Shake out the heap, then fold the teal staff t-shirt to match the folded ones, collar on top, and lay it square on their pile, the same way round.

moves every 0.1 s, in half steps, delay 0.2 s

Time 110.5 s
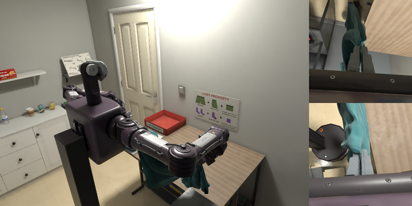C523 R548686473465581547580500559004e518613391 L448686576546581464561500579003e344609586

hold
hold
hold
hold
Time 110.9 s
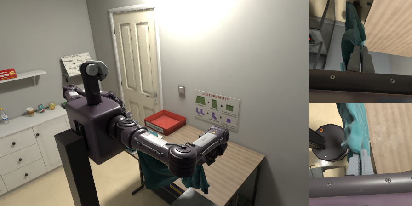C523 R548686473465581547580500559004e518613391 L448686576546581464561500579003e344609586

R500498498 L494500501
R503498495 L493500504
R503498493 L491498504
R503498493 L491498506
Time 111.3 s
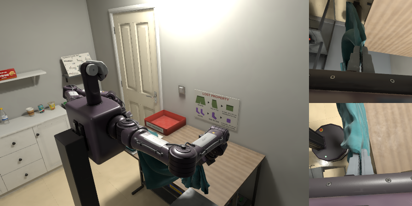C523 R549686473465581547580500559004e518613391 L448686576546581464561500579003e344609585

R503498493 L491498506
R503498493 L493498504
hold
L496500501
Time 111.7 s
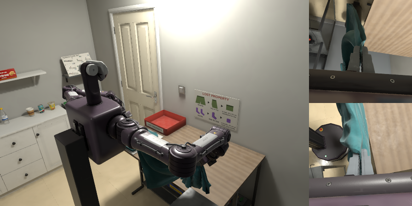C523 R550686472465581547580500559004e519613391 L447686577546581464561500579003e343610585

hold
hold
hold
hold
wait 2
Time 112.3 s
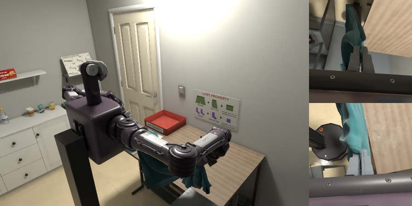C523 R550686472465581547580500559004e519613391 L447686577546581464561500579003e343610585

hold
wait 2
B502500500
B510500499
B520500497
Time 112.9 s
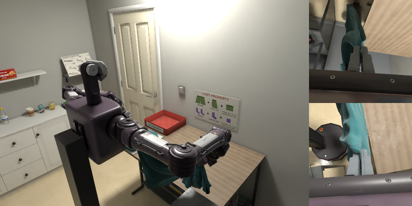C523 R550686472465581547580500559004e519613391 L447686577546581464561500579003e343610585

B525500496
B521500497
hold
hold
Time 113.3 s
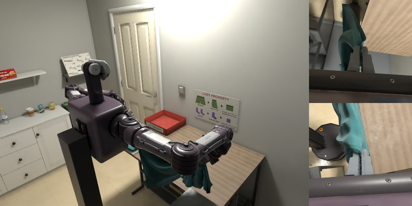C523 R556686477466581547581500559004e525613397 L453686583546581464562500579003e351610592

hold
hold
hold
hold
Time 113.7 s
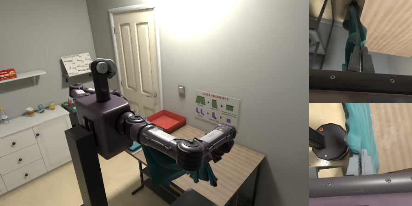C523 R556686477466581548581500559004e524613396 L454686583546581464562500579003e350610592

hold
L501500504
hold
hold
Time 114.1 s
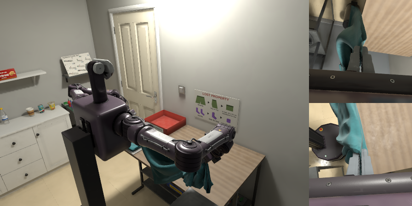C523 R558687478465581547581501559004e525613397 L455687584546581463562501579003e351610592

R493496495 L493496495
L498500500
R501508504e508508507 L500508502e507504505
R500518502e505518505 L500518502e505516503
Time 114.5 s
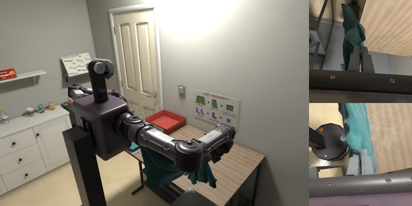C523 R556686477466581548581500559004e525613397 L454686583546581464562500579003e351610592

R500524500e503528503 L498526500e502526502
R497530497e502534502 L496532499e502532502
R495538495e503536503 L496538499e505536503
R495542497e505534505 L496542499e505534503
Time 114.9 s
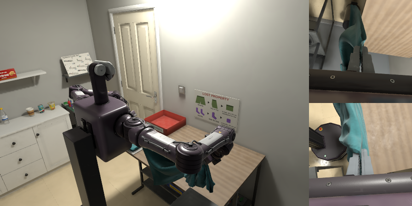C523 R557691478465581547581500559004e525619397 L455691584546581464562500579003e351615592

R498536500e505532505 L496536501e505530503
R500530500e505532505 L498530500e504530501
R500528498e503532503 L498528500e502532502
R498528498e503532503 L496530499e502532502
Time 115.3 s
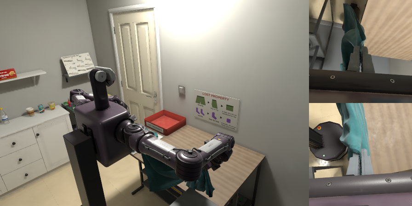C523 R557700478465581547581500559004e525626397 L454700584546581464562500579003e351623593

R498530498e503532503 L496530499e504530501
R497530497e503532503 L498530498e505530503
R498530498e503530503 L498530498e505530503
R500500498 L496500499e500498502
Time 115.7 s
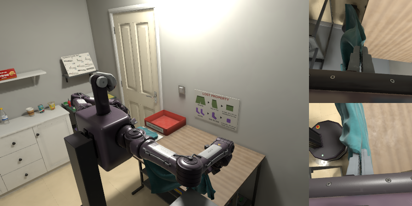C523 R557707477465581547581500559004e525632397 L454707584546581463562501579003e351629593

hold
hold
hold
hold
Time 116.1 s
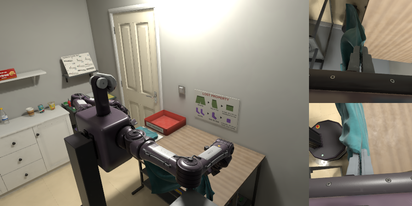C523 R557707478465581547581500559004e525632397 L454707584546581464562500579003e351628592

R498498498
hold
L498498498
hold
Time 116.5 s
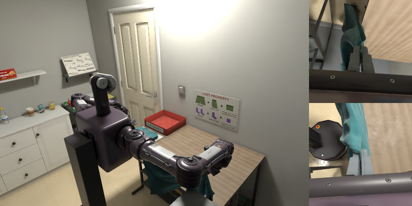C523 R557707478465581547581500559004e525632397 L454707584546581464562500579003e351628593

hold
R500490498e503492503 L498490498e505492503
R500476498e503478503 L498476498e505476503
R500460498e503462503 L496460501e505460503
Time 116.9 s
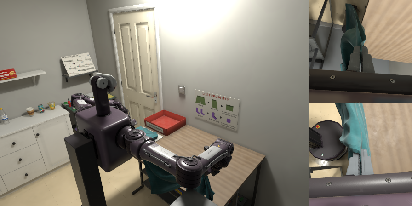C523 R557707478465581547581500559004e525632397 L454707584546581464562500579003e351628593

R498456498e505454505 L496456501e505454503
R498462498e505458505 L496464499e505458503
R498476498e505474505 L498478498e504472501
hold
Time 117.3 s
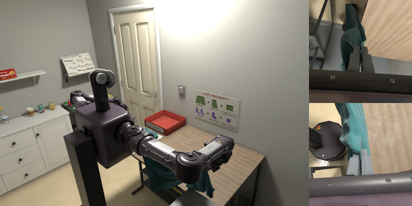C523 R557699478466581547581500559004e525623397 L454698584546581464562500579003e351619593

L498498500
hold
hold
hold
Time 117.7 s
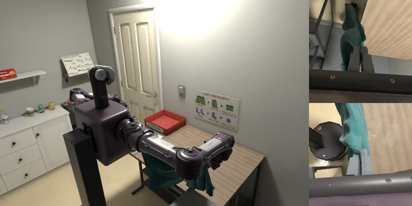C523 R557697478466581547581500559004e525622397 L454697584546581464562500579003e351618593

hold
B505500500
B513500500
B523500500
B532500500
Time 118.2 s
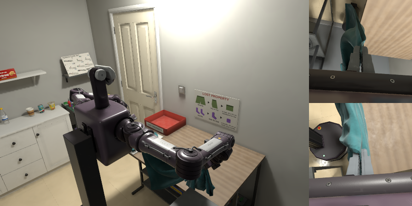C523 R558697479466581548581500559004e527622399 L455696585546581464562500579003e353618594

B540500500
B544500500
B546500500
B545500500
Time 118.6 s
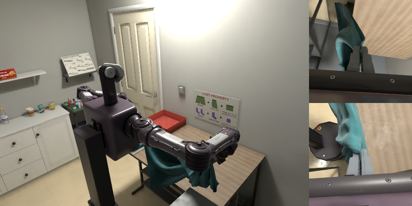C523 R571697491466581547581500559004e539622411 L468697597546581464562500579003e365618606

B543500500
B538500500
B531500500
B522500500
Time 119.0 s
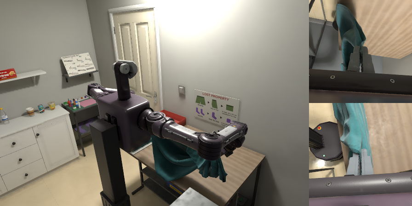C523 R584697505466581547581500559004e552622424 L482697611546581463562501579003e378618619

B513500500
hold
hold
hold
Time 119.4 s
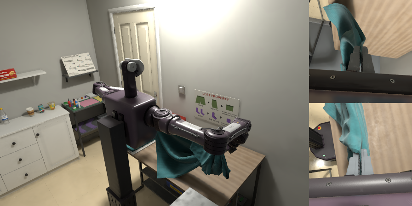C523 R589697510465581547581500559004e556622428 L487697615546581463562501579003e383618624

hold
hold
hold
hold
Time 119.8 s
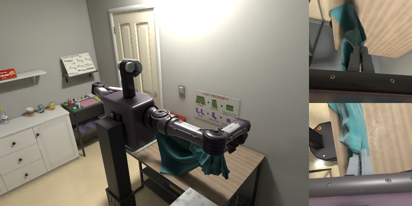C523 R588697509466581547581500559004e557622428 L486697615546581464562500579003e383618624

hold
hold
hold
R498498500 L498500500
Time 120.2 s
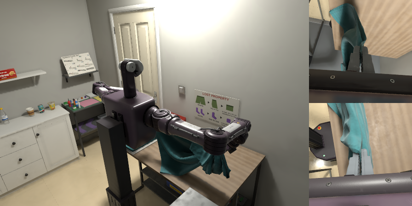C523 R589697509466581547581500559004e557622428 L486697615546581464562500579003e383618624

R498502502
R498508500e505508505 L498510500e505508503
R498518498e503522503 L498520498e502520502
R498528498e503534503 L496530499e502532502
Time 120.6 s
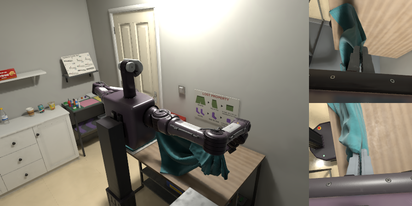C523 R589698509465581547581500559004e557623429 L486698615546581464562500579003e383619624

R497538497e503538503 L496536499e505538503
R498546498e505536505 L496546499e507538505
R498540498e505534505 L498542500e507534505
R500532498e503532503 L498532500e505532503
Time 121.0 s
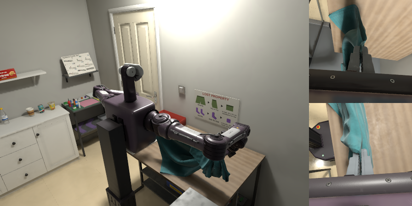C523 R589707509466581547581500559004e557631429 L486707615546581464562500579003e384627624

R498528498e503530503 L498528500e502530502
R498530498e503528503 L496530499e504530501
R498530498e503528503 L496530499e504530501
R498526498e503530503 L498528498e502530502
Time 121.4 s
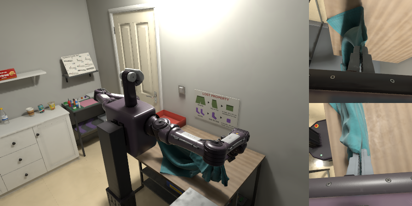C523 R589715509466581547581500559004e557638429 L486714615546581464562500579003e384634624

R498528498e503532503 L498530500e504530501
R498532498e503532503 L498532500e505532503
R498530498e503532503 L498530500e502532502
R498530498e503532503 L498530498e502532502
